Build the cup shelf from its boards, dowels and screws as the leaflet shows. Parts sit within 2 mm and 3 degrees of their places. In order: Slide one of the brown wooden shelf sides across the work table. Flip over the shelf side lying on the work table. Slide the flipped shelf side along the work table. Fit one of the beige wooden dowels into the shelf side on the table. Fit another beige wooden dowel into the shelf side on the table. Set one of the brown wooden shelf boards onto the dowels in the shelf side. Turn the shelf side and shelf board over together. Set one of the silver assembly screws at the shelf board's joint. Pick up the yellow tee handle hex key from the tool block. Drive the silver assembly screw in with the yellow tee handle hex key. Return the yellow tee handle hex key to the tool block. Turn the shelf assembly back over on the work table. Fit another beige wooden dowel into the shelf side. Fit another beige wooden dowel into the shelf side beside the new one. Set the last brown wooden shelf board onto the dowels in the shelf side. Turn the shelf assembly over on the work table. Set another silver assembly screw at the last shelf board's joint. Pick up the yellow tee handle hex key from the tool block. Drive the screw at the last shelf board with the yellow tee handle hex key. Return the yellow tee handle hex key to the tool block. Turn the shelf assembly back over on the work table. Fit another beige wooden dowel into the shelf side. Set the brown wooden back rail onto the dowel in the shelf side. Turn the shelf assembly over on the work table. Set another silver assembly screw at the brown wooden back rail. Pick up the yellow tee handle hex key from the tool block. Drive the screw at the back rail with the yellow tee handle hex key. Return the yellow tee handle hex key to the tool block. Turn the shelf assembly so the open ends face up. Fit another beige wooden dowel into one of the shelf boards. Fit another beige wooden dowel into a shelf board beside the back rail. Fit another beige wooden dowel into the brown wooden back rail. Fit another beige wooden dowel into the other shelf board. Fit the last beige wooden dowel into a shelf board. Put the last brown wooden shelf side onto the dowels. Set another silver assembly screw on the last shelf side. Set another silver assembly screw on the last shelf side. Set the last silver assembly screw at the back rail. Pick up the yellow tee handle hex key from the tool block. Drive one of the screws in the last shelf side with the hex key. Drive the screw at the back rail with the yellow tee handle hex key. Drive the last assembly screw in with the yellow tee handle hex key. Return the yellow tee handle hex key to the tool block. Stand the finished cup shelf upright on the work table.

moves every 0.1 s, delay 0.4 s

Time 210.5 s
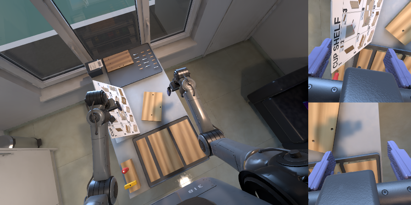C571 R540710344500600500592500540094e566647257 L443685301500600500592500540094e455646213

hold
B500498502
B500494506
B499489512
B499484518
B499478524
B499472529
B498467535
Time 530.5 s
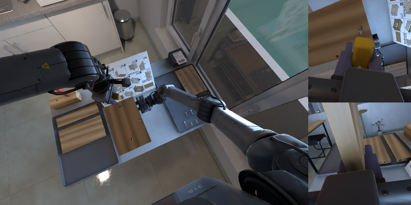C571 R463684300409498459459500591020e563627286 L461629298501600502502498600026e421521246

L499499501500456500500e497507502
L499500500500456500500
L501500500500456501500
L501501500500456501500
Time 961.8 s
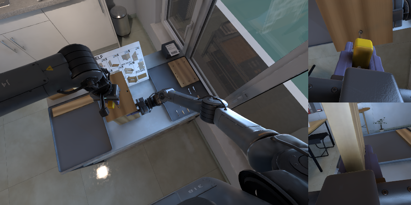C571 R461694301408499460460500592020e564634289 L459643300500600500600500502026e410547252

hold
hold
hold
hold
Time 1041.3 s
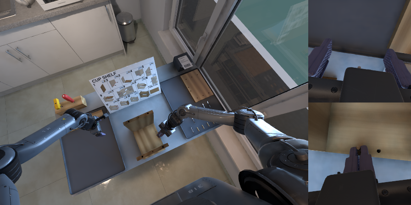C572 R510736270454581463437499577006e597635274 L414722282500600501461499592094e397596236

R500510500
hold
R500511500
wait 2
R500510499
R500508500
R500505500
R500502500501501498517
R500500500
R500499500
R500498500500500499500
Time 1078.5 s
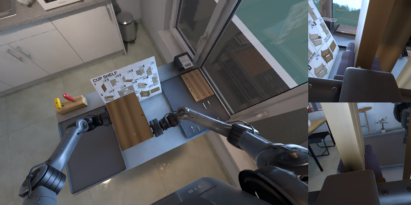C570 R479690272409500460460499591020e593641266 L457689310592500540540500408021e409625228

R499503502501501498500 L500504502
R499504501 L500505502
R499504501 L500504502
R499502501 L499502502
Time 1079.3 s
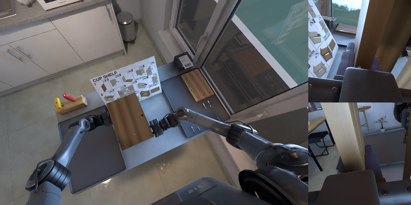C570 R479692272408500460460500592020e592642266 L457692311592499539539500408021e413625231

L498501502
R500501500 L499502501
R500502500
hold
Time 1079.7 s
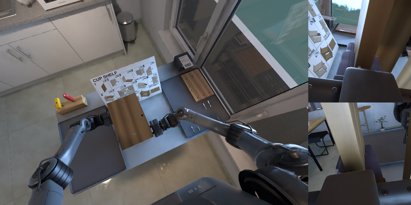C570 R479693272408500461461500592020e591642266 L457693311592499539539500408021e414625233

hold
R500499500 L500499500500500500500
hold
hold
hold
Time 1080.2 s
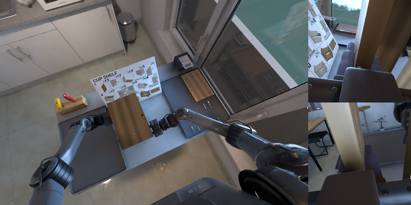C571 R477695267408501460460500592020e589644262 L454695306592499540540500408021e413628228

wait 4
R500500500500500500522 L500500501500500500527
hold
R500500500
hold
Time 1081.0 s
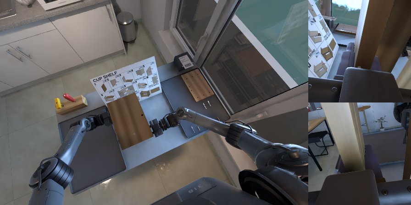C570 R479693272408501461461500592020e591642266 L457693311592499539539500408021e415625233

hold
hold
L500500499
hold
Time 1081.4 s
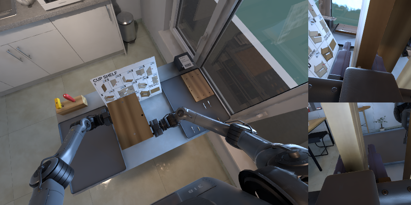C571 R477695267408500460460500592037e589644262 L454695306592499540540500408039e413628228

R501500501 L498501499
R506501502 L494502498
R513502505 L488502495499500501500
R523502510 L479501491
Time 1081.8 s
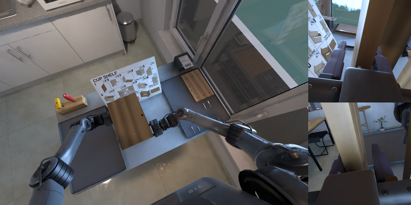C571 R477695267408501460460500592042e589644262 L454695306592499540540500408048e413628228

R531501514 L471500487
R538499517500500499500 L465499485
R540498517499501498484 L462499484499499500500
R535499515498502496500 L464499486496497501500
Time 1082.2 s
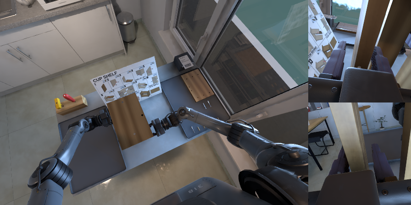C571 R481696269408501460460500592042e590644263 L450696305592500540540499408048e412628227

R529501512497503493500 L469500490493494503500
R521503510496505490500 L476500495490492504500
R516504508495506488500 L481499497487491504500
R514504506495506487500 L482499498487491504500
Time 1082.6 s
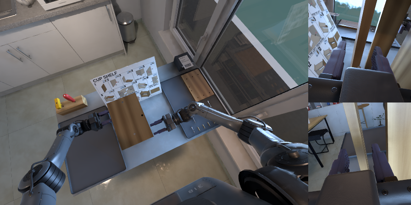C571 R497696276408503461461502592042e600639265 L435696298591501541541498409048e407626225

R514503505494507486500 L482498499487491505500
R515503506494508485500 L483498498487490505500
R516503506495508485500 L482498497487490505500
R515503506495507486500 L481499497486490505500
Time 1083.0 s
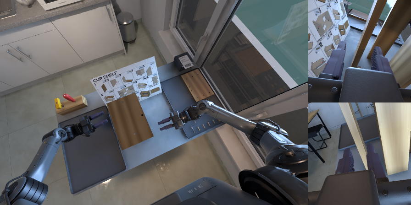C571 R507697281407516468469513594026e610635262 L424695296585514551553486416048e397623214

R515503507494507486500 L481499497487490505500
R515503507494507485500 L482499497488491505500
R515503505494507485500 L483500497488491504500
R515503506495507486500 L482501498487490504500
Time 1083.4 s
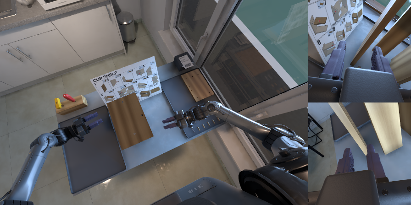C570 R516696288409534477486527595026e621629259 L419692300575532558565475429048e392619206

R516504506495507486500 L483502498487490505500
R517505506494507485500 L483503500487490505500
R515505505495506487500 L484503500488491504500
R509504503497504492500 L490501500493495503500
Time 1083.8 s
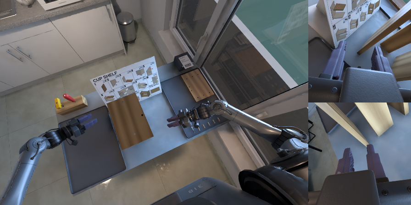C571 R520700286417552482503537593026e624627253 L408695293563548561577467446048e387619191

hold
R500500499500500500500
hold
hold
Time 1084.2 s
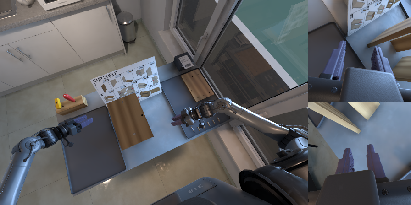C571 R527702288427567485520542589026e627624253 L401696293551563559586465464048e385617188

hold
L501500500
R500500499
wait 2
R501501500500500499500 L499501500499499500500
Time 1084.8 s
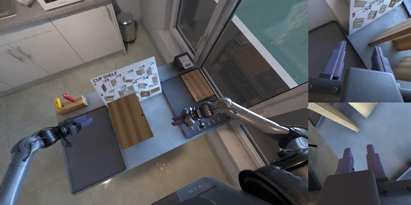C571 R527702288428567485521542588026e627623253 L401696293550564558586465464048e385617188

R508505503498503494500 L493502499494496502500
R515509505495506488500 L487503499489492504500
R518511506494507485500 L483504500487490505500
R519511506494507485500 L481505500487490505500
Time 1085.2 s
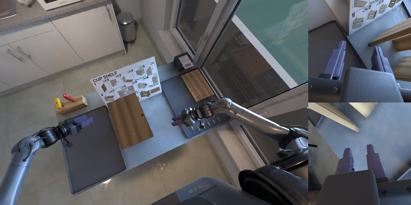C571 R527702288428568485521542588026e627623253 L401696293550564558586465464048e385617188

R519511505495507485500 L482505499486490505500
R519512504494507485500 L483504499486490505500
R518512505494507485500 L483504499487490505500
R518512505494507485500 L483504499487490505500
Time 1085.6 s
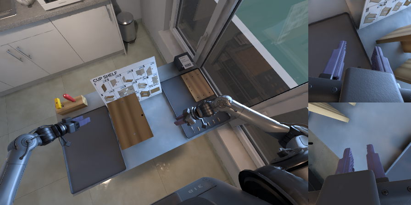C571 R533706290440578485536543583026e628623255 L395698293539576552592465481048e384616189

R518512504494507485500 L483504498486491505500
R518511504495507485500 L483504498486491505500
R518511505494507485500 L484503498487490505500
R518512504494507485500 L485503497487491504500
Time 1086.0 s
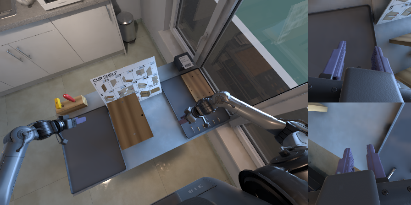C571 R542711292457589484554540574026e626623259 L387699292526588541596471502048e384614195

R517510504495506485500e488500520 L485502497487491504500
R517509504495506486500e489497523 L484502498487490505500
R519510505494507486500e486498522 L485502499488491505500
R518512504494507486500e483500521 L488502498489493504500
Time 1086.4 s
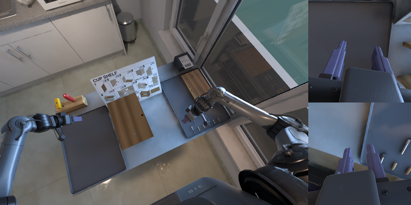C571 R550716294476595479570532564026e621625264 L380701291515596524596480522048e385613205

R518514504495506486500e481500520 L491501498492495503500
R520517505495506486500e480501519 L494500499495496502500
R520521505495506487500e478501519
R519522505496505489500e477500519
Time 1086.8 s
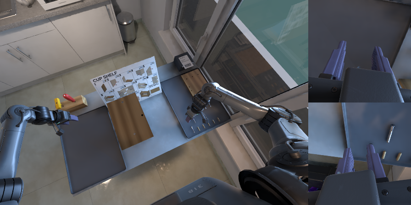C570 R561718300494596472582520553026e618623277 L376699296506600507593492537048e390608223

R516520506497504491500e478500516
R512518505498503493500
R507514503499502496500e485503507
R503510501499501498500
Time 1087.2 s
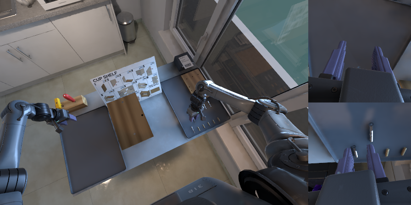C570 R569727302511593464590507544026e609623286 L374699296504600501591496542048e393606230

R501506501
R499504499
hold
hold
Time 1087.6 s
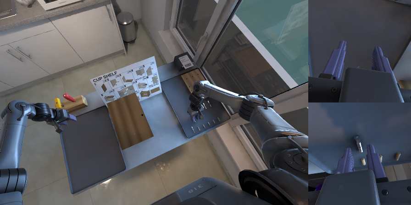C570 R574734304517590461592500540026e600624291 L374700295503600501591496541048e393606230

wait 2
R500501501
R500502503
R499502503501500501500
R498502502
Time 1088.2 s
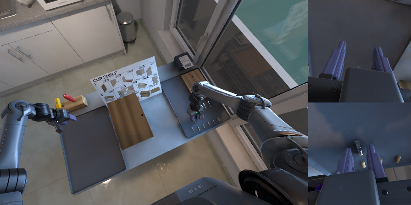C570 R574736304517590461592500540026e598624291 L374700296503600501591496541048e393606230

hold
R499501500
R500502500
R501502500
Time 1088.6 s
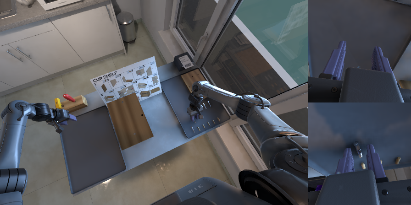C570 R573736305517591461592500540026e598625292 L373700296503600501591496541048e393606230

hold
R500501500
R500502500
R500500500
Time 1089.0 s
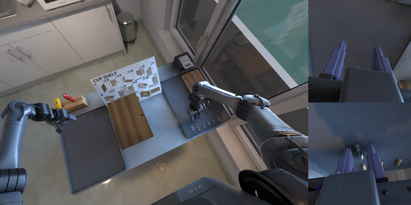C570 R573737305517591461592500540026e597625291 L374700296503600501591496541048e393606230

hold
hold
hold
hold
hold
